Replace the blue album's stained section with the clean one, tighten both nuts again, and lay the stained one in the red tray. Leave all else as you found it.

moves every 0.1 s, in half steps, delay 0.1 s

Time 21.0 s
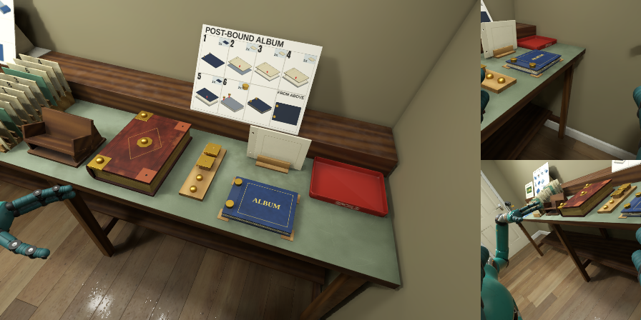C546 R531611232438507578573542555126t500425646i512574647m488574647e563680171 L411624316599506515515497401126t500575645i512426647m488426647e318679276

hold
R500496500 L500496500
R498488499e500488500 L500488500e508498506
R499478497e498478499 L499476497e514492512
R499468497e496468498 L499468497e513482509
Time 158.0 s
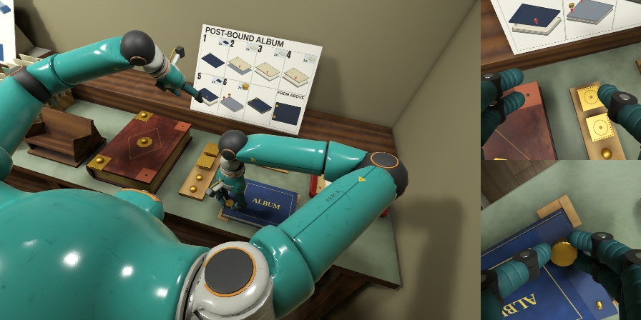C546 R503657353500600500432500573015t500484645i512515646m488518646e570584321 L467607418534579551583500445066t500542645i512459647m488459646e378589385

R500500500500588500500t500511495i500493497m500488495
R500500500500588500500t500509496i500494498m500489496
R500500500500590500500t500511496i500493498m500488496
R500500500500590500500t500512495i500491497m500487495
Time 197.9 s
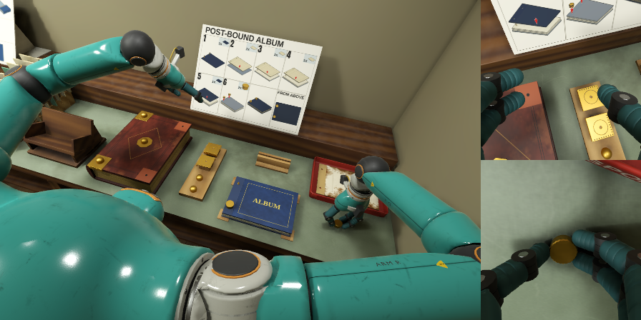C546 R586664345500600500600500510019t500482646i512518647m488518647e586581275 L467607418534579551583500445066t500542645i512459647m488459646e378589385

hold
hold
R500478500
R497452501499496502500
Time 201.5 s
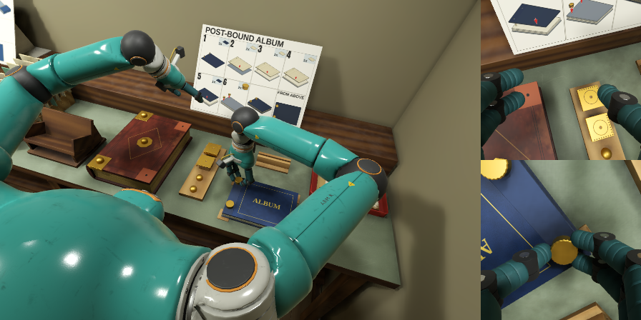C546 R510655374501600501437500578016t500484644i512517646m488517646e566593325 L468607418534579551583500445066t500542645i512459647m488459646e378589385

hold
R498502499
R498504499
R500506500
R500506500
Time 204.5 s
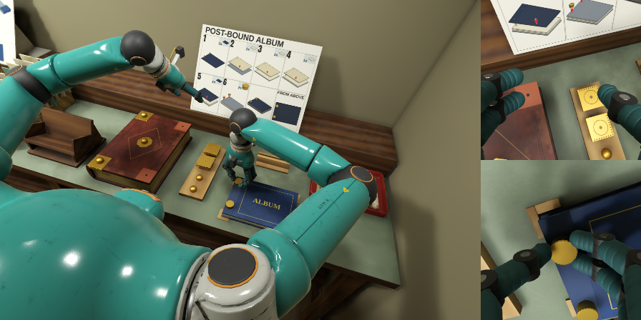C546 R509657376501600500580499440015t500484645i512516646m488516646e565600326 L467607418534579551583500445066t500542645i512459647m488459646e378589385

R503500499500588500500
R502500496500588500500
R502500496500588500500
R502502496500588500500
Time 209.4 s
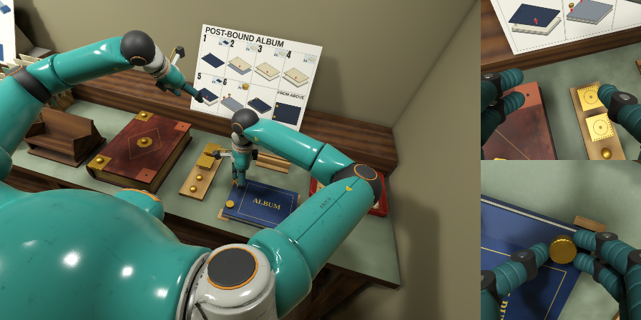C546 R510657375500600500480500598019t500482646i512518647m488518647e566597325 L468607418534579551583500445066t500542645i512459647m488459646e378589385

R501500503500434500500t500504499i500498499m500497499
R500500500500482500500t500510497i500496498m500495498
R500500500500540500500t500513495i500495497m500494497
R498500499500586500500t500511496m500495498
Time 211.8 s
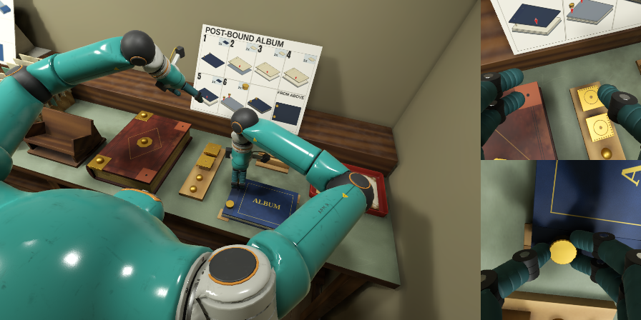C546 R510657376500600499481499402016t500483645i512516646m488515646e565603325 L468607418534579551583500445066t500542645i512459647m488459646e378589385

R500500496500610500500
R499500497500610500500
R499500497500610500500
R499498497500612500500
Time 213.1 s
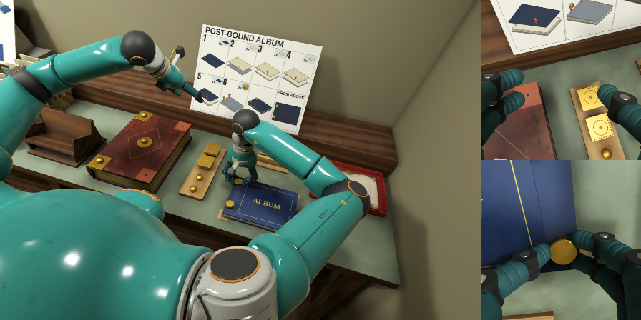C546 R510657375500600500407500536016t500483645i512516646m488516646e564608324 L468607418534579551583500445066t500542645i512459647m488459646e378589385

R497500501497414501500t500498500i500502500m500502500
R500498500497392501500t500497500i500503500m500504500
R500498500500388500500t500497500i500504500m500504500
R499500502502388501500t500498499i500503500
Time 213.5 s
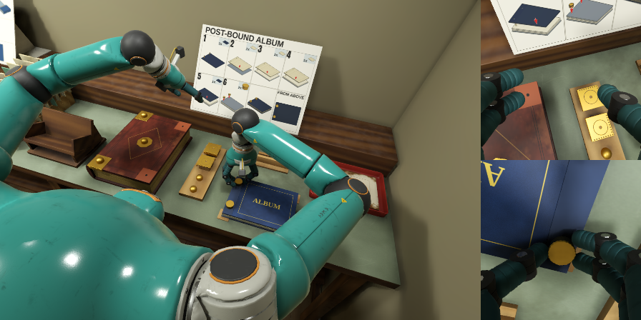C546 R510657375500600499403499474022t500480646i512519646m488519646e565606325 L468607418534579551583500445066t500542645i512459647m488459646e378589385

R499500502500390500500
R500500500500390500500t500499500
R500500500500390500500m500501500
R500500500500388500500i500501500
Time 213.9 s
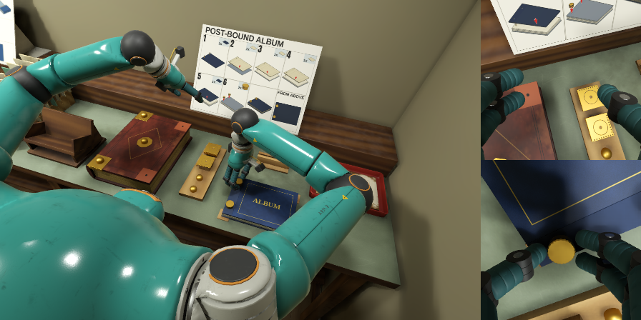C546 R510657375500600500445500417026t500478645i512521646m488521646e565604325 L468607418534579551583500445066t500542645i512459647m488459646e378589385

R500500500500388500500t500499500
R500500500500390500500
R497500501500390500500
R498500499500390500500
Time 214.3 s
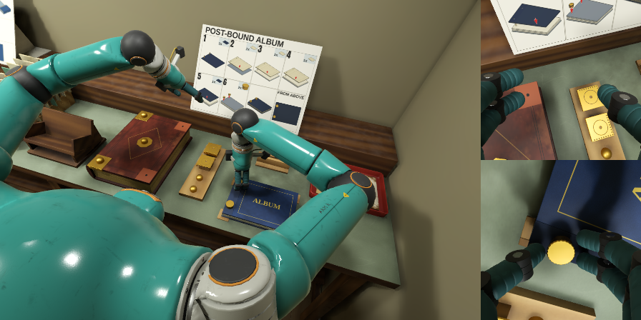C546 R510657375500600500524500403028t500477645i512522646m488522646e565603325 L468607418534579551583500445066t500542645i512459647m488459646e378589385

R500500500499390502500
R500498500499390502500
R500498500500390500500
R501500498500388500500
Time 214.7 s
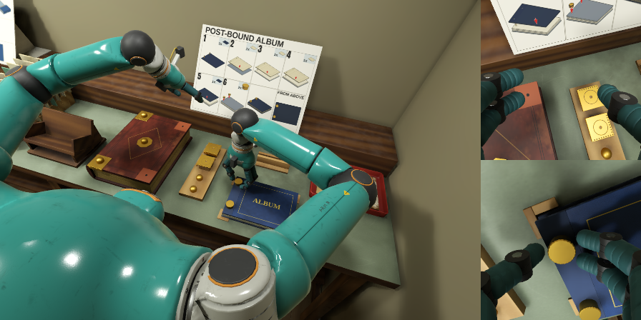C546 R510657375500600499587500451028t500477645i512522646m488522646e565601325 L468607418534579551583500445066t500542645i512459647m488459646e378589385

R501500498500388500500
R501500498500390500500
R500500500500390500500
R500500500500390500500
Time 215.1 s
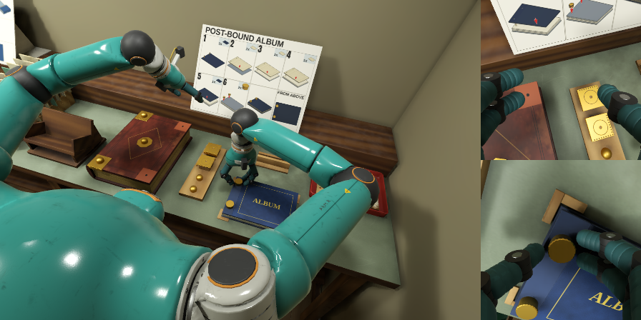C546 R510657375500600500595500532028t500477645i512522646m488522646e565599325 L468607418534579551583500445066t500542645i512459647m488459646e378589385

R500500500500390500500
R500500500500388500500
R500500500499388502500t500504500i500497500m500496500
R501500498499390502500t500505500i500491500m500495500
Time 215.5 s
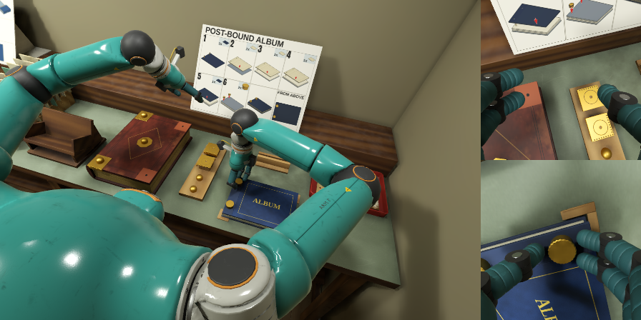C546 R510657375500600500541500591028t500477645i512522646m488522646e566598325 L468607418534579551583500445066t500542645i512459647m488459646e378589385

R503500499500390500500t500505500i500494500
R502500501500390500500t500505500m500495500
R500500500500396500500t500502500i500501500m500495500
R500500500500434500500t500502499i500498499m500499499
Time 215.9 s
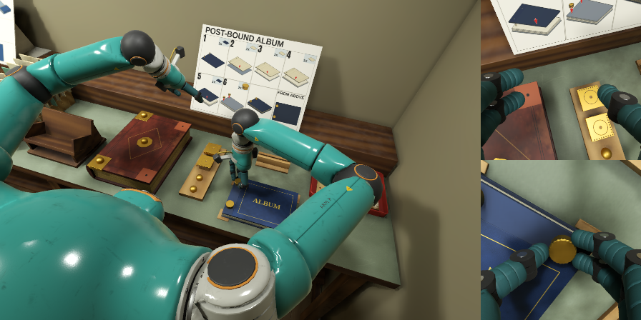C546 R510657375500600500461500592019t500481646i512517647m488517647e566597325 L468607418534579551583500445066t500542645i512459647m488459646e378589385

R500500500500482500500t500507497i500494498m500496498
R498500499500540500500t500509496i500491497m500495497
R498500499500586500500
R498500499500606500500i500493498m500494498
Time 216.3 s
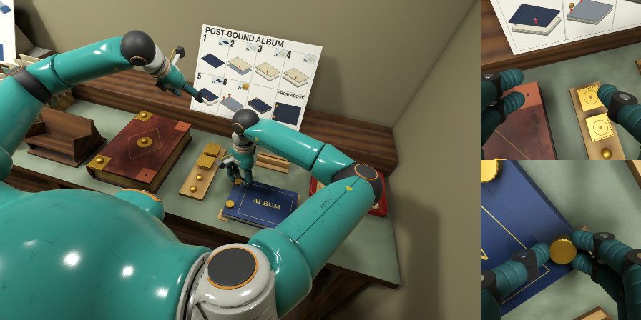C546 R510657375500600500446500584017t500482645i512516646m488516646e566597325 L468607418534579551583500445066t500542645i512459647m488459646e378589385

R498498499500610500500t500509497i500493498e499498502
R500498500500610500500t500510496i500492497m500493498
R499500502500612500500t500511496i500490497m500492498
R499500502500612500500t500512495m500492497
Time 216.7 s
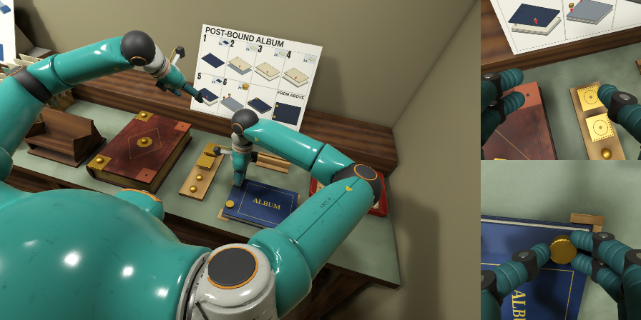C546 R510657375500600500523500597016t500483645i512516646m488516646e566597325 L468607418534579551583500445066t500542645i512459647m488459646e378589385

R500498500500612500500
R500498500500610500500
R499500502499610497500
R500500500499610497500
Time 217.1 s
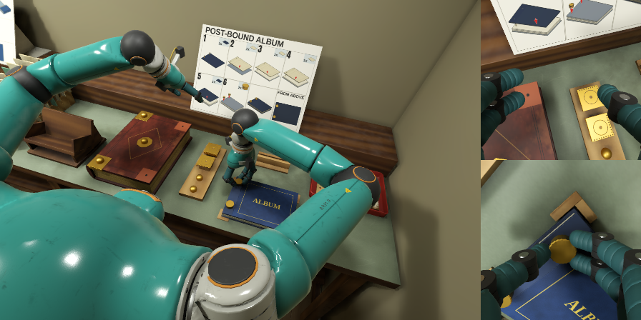C546 R510657375500600500592500539016t500483645i512516646m488515646e565599326 L468607418534579551583500445066t500542645i512459647m488459646e378589385

R500500500500612500500
R502500501502612501500
R502498501500612500500
R502498501500610500500e500500500
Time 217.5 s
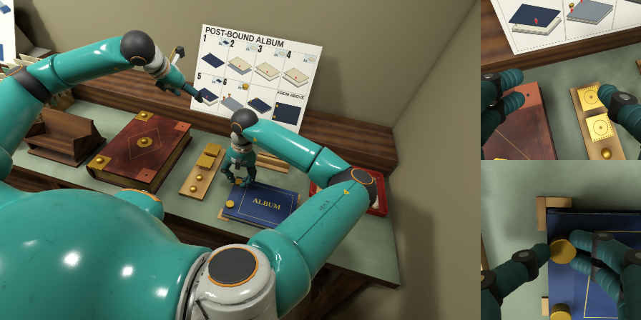C546 R510657375500600500595500468016t500483645i512516646m488515646e565601325 L468607418534579551583500445066t500542645i512459647m488459646e378589385

R500500500500610500500
R501500498501612498500
R501500498500612500500
R501500498500610500500
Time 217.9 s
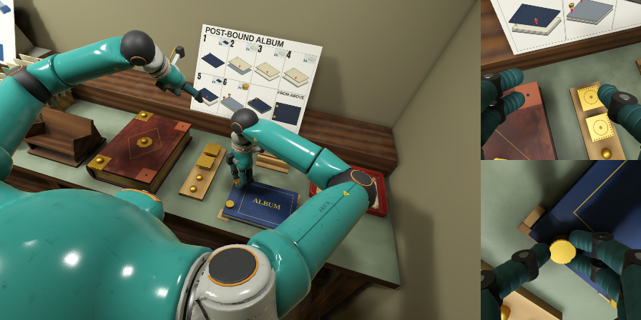C546 R510657375500600500541500409016t500483645i512515646m488515646e565602325 L468607418534579551583500445066t500542645i512459647m488459646e378589385

R501500498500610500500
R501498498500612500500
R501498498500612500500
R501500498500610500500
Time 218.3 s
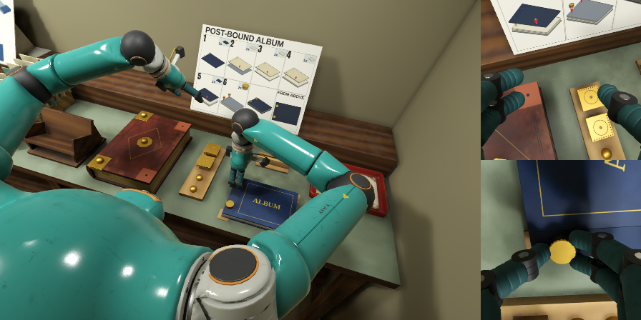C546 R510657375500600500461500408016t500483645i512515646m488515646e565604325 L468607418534579551583500445066t500542645i512459647m488459646e378589385

R501500498500610500500
R501498498500612500500e498502499
R499498497500610500500
R499500497500610500500
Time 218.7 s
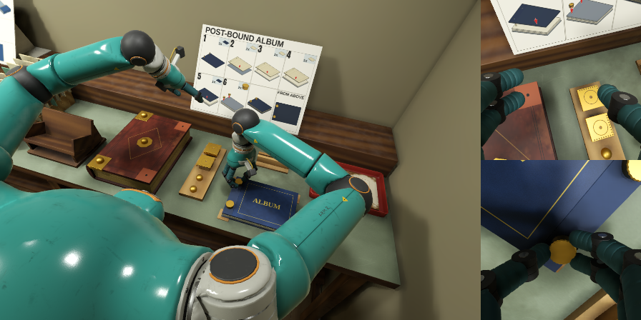C546 R510657375500600500406500467016t500483645i512515646m488515646e565606325 L468607418534579551583500445066t500542645i512459647m488459646e378589385

R499500497500604500500
R498498499500564500500
R498498499500522500500
R500500500500504500500
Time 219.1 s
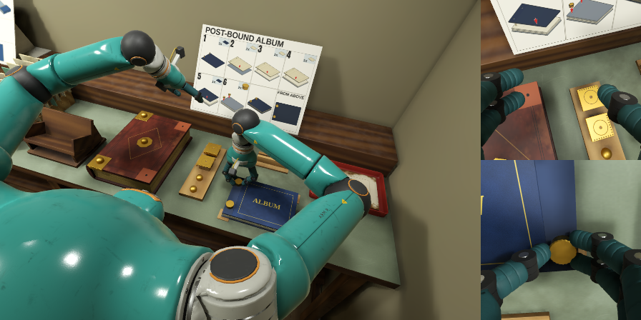C546 R510657375500600500406500534016t500483645i512515646m488515646e564608324 L468607418534579551583500445066t500542645i512459647m488459646e378589385

Rt500508497i500493497m500496499
Rt500506498i500495498
R498498499500502500500t500502499i500498499m500499499
R498498499500496500500t500499500i500501500m500501500
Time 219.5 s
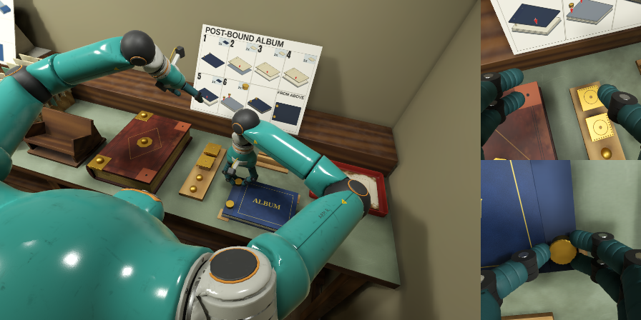C546 R510657375500600500407500536016t500482645i512516646m488516646e564608324 L468607418534579551583500445066t500542645i512459647m488459646e378589385

R500500500500456500500t500498500i500502500m500502500
R500500500500414500500t500497500i500503500m500503500
R500500500500394500500t500497500i500503500m500503500
R499500502500390500500
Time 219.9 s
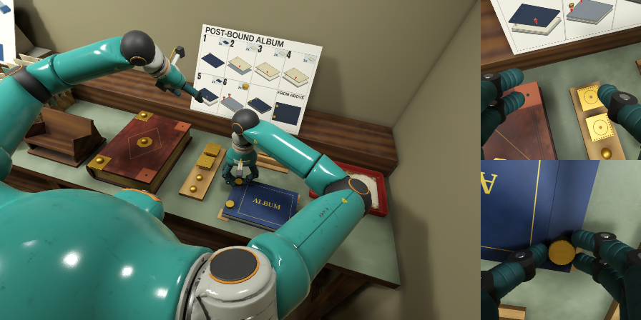C546 R510657375500600500401500484023t500479645i512518646m488519646e565606324 L468607418534579551583500445066t500542645i512459647m488459646e378589385

R501500503500388500500t500499500i500503500m500502500
R502500501500388500500m500502500
R500498500500390500500t500499500i500502500
R500500500500390500500
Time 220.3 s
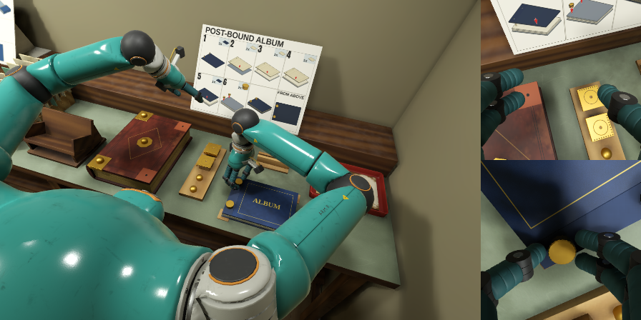C546 R510657375500600500437500423026t500478645i512521647m488521646e565604325 L468607418534579551583500445066t500542645i512459647m488459646e378589385

R500500500500390500500
R497500501500390500500
R497500501500388500500
R500500500500388500500
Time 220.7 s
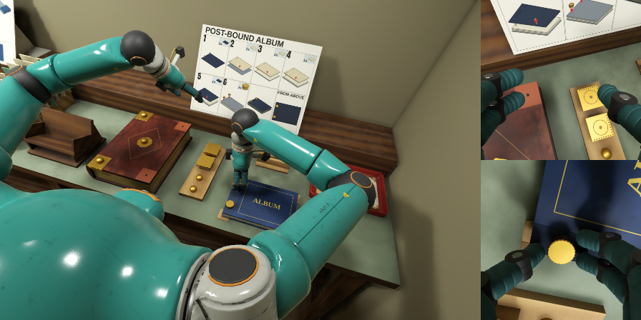C546 R510657375500600500524500403027t500477645i512522647m488521646e565602325 L468607418534579551583500445066t500542645i512459647m488459646e378589385

R500500500500390500500
R498500499500390500500
R498500499500390500500
R501498498500390500500
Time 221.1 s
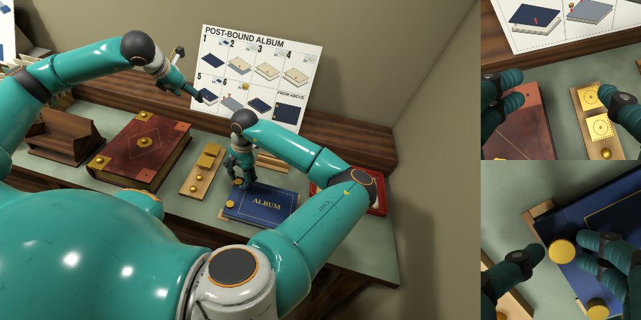C546 R510657375500600500582500443027t500477645i512522647m488521646e565601325 L468607418534579551583500445066t500542645i512459647m488459646e378589385

R501498498498390499500
R501500498498390499500
R500502500499388502500
R500500500499388502500
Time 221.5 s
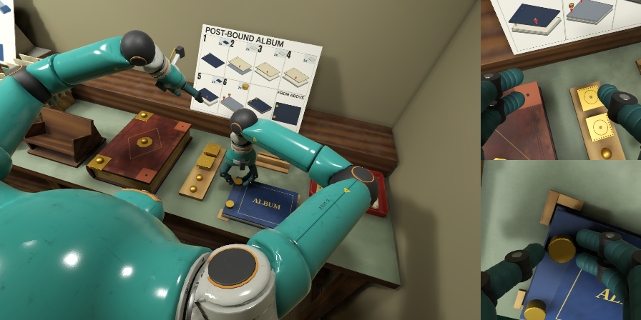C546 R510657375500600499598500521028t500477645i512522647m488521646e565599325 L468607418534579551583500445066t500542645i512459647m488459646e378589385

R500500500500390500500
R500500500500390500500
R503500499500390500500
R503498499500390500500t500504500i500496500m500497500
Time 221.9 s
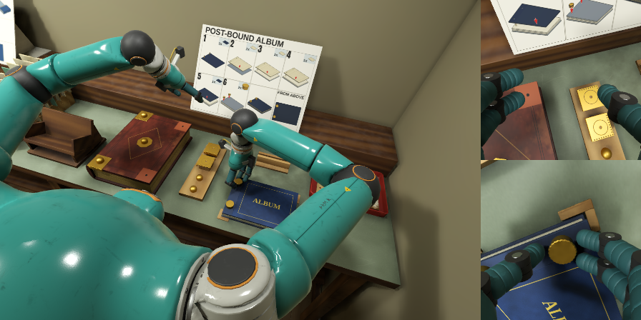C546 R510657375500600500551500586028t500477645i512522647m488521646e565598325 L468607418534579551583500445066t500542645i512459647m488459646e378589385

R500500500499388502500t500510500i500495500m500491500
R500500500499388502500t500504500m500496500
R502500501500390500500t500505500i500495500m500496500
R502500501500398500500t500499500i500495500m500501500
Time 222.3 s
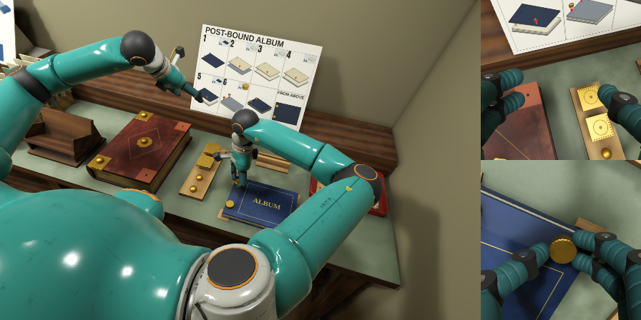C546 R510657375500600500461500592019t500481646i512518647m488517646e566597325 L468607418534579551583500445066t500542645i512459647m488459646e378589385

R500500500500434500500t500505498i500498499m500498499
R500500500500480500500t500509496i500495497m500494498
R500500500500540500500t500513495i500493497m500491497
R500500500500586500500t500510497i500494498m500493498
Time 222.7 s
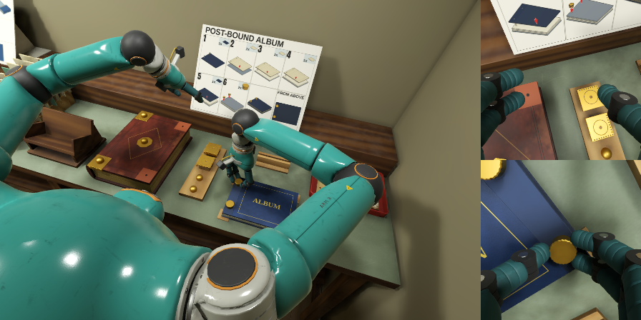C546 R510657375500600500440500580017t500482645i512516646m488517646e566596325 L468607418534579551583500445066t500542645i512459647m488459646e378589385

R500498500500606500500
R499500502500610500500
R499500502500612500500m500492498
R500500500500612500500t500511496i500493498m500491497
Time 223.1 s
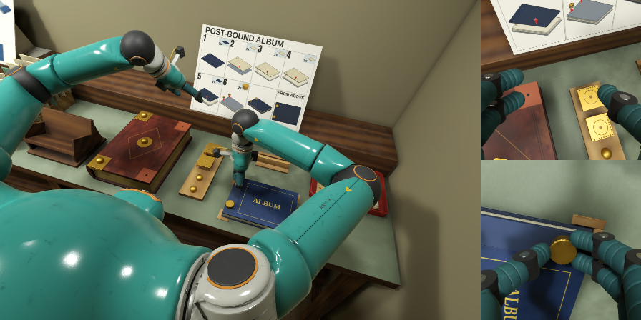C546 R510657375500600500514500599016t500483645i512516646m488517646e566598325 L468607418534579551583500445066t500542645i512459647m488459646e378589385

R500500500501612498500t500512495i500493497m500490497e499498502
R500500500501610498500t500513495i500492497
R500500500500610500500
R502500501500612500500
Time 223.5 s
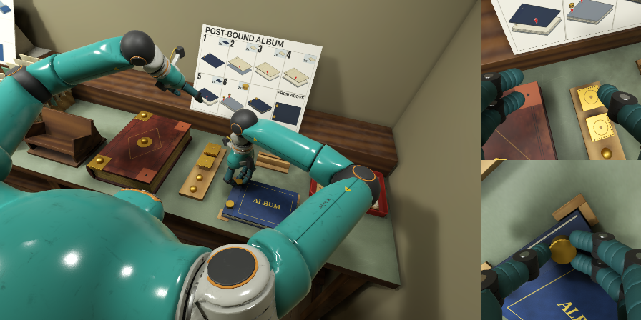C546 R510657375500600500588500548016t500483645i512516646m488516646e566599325 L467607418534579551583500445066t500542645i512459647m488459646e378589385

R502500501500612500500
R502500501500610500500
R503500499500610500500
R503500499500612500500
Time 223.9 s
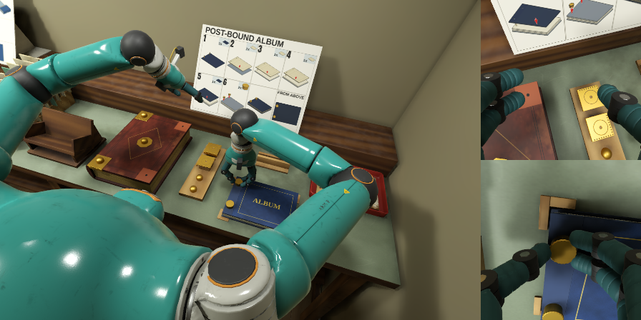C546 R510657375500600500595500468016t500483645i512516646m488516646e565601325 L467607418534579551583500445066t500542645i512459647m488459646e378589385

R501500498500612500500
R501500498498610499500
R501500498498610499500e500500500
R501500498500612500500
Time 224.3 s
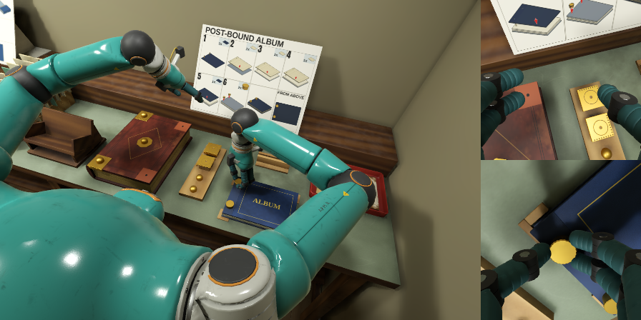C546 R510657376500600499550499414016t500483645i512516646m488516646e565602325 L468607418534579551583500445066t500542645i512459647m488459646e378589385

R501500498501610498500
R501500498500610500500
R501500498500612500500
R499500497500610500500
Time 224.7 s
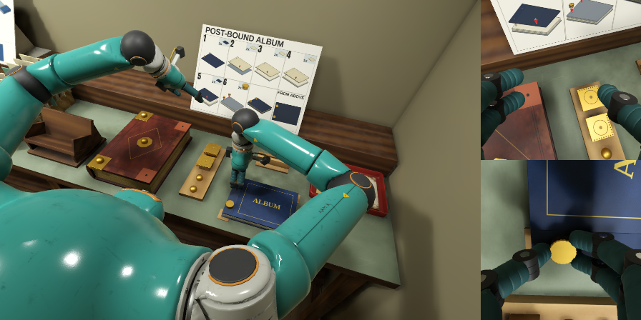C546 R510657376500600500460500408016t500483645i512516646m488516646e565603325 L468607418534579551583500445066t500542645i512459647m488459646e378589385

R499500497500610500500
R499500497500610500500
R499500497500610500500
R499500497500610500500
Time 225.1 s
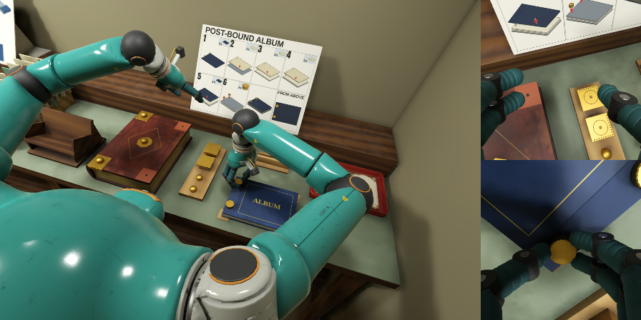C546 R510657375500600500410500457016t500483645i512515646m488516646e565605324 L468607418534579551583500445066t500542645i512459647m488459646e378589385

R498500499500612500500
R498500499500604500500
R498500499500564500500
R500500500500524500500t500511496i500495499m500491497
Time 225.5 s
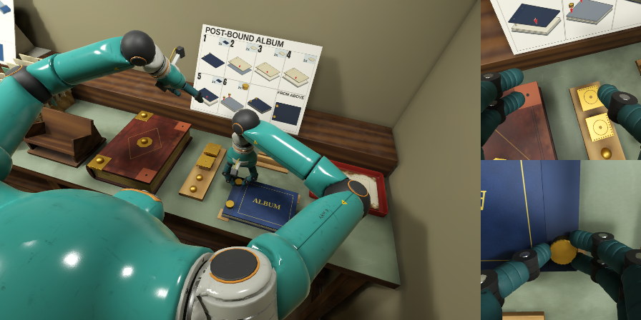C546 R510658375500600500405500531016t500483645i512515646m488516646e564608324 L468607418534579551583500445066t500542645i512459647m488459646e378589385

Rt500509496i500496499m500492497
hold
Rt500507498i500497499m500495498
Rt500502499i500499499m500498499
R500500500500494500500t500499500i500501500m500501500
R500500500500458500500t500498500i500502500m500502500
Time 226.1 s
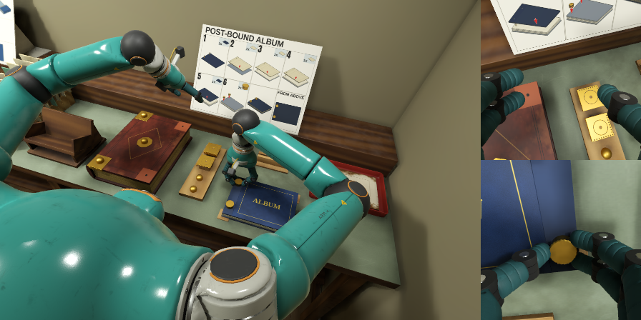C546 R510657375500600500406500535017t500482646i512516646m488517646e564608324 L468607418534579551583500445066t500542645i512459647m488459646e378589385

R499500502500416500500t500497500i500503500m500503500
R499500502500394500500t500496500i500504500m500504500
R500498500500390500500
R500498500500390500500
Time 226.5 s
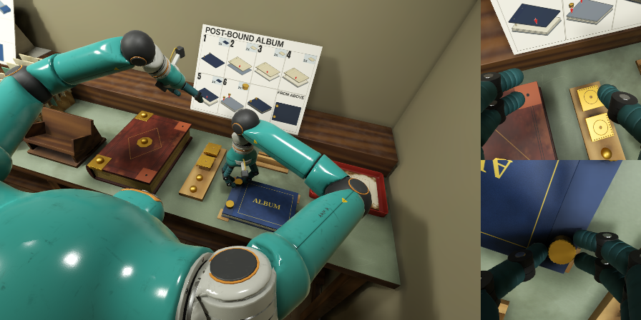C546 R510658375500600500403500474024t500478646i512520646m488520646e565607324 L468607418534579551583500445066t500542645i512459647m488459646e378589385

R500500500500390500500
R499500502500390500500i500501500
R499500502500390500500
R500500500500390500500
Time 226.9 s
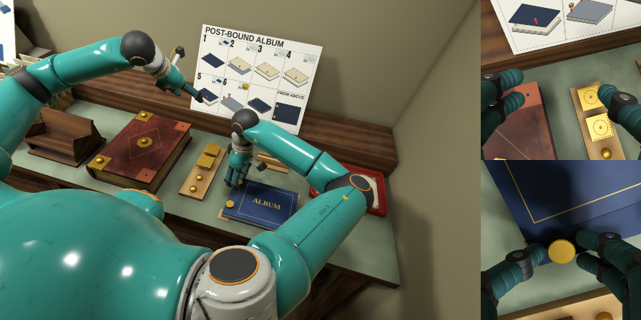C546 R510657375500600500453500412027t500477646i512521646m488522647e565604325 L468607418534579551583500445066t500542645i512459647m488459646e378589385

R500500500500390500500
R500500500500390500500
R500500500500390500500
R498500499500390500500
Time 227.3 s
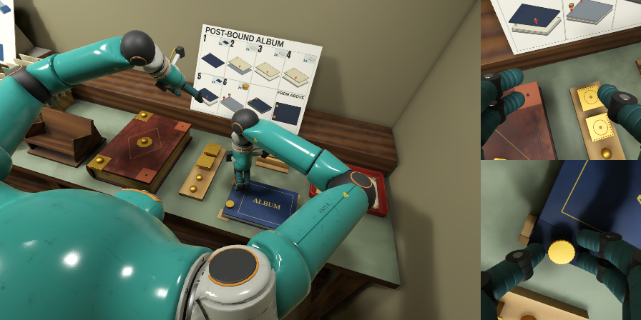C546 R510657375500600500532500405027t500477646i512522646m488522647e565603325 L468607418534579551583500445066t500542645i512459647m488459646e378589385

R498500499500390500500
R500500500500390500500
R500500500500390500500
R501500498500390500500
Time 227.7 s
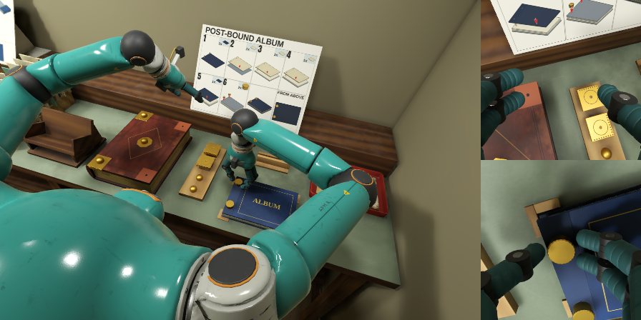C546 R510657375500600500591500459027t500477646i512522646m488522647e565601325 L468607418534579551583500445066t500542645i512459647m488459646e378589385

R501500498500390500500
R500500500500390500500
R500500500498390499500
R501500498498390499500
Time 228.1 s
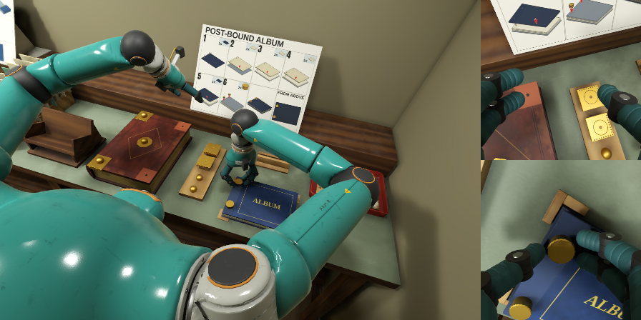C546 R510657375500600500588500548027t500477646i512522646m488522647e565599325 L468607418534579551583500445066t500542645i512459647m488459646e378589385

R500500500499390502500
R500500500499390502500
R501500498500390500500t500505500i500496500m500496500
R501500498500390500500i500495500m500495500
